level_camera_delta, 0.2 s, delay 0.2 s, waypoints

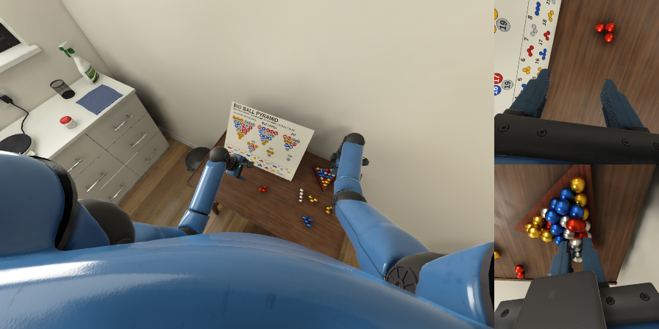R 448 829 413, 5 100 -8, 31 6 95, 18. L -5 784 383, 44 88 15, -36 32 -88, 68. Base. Head 9 62. Camera 903, 0 88 47, 100 0 0

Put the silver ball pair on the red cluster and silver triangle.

R499507501500500500483 L500500500 B500500500
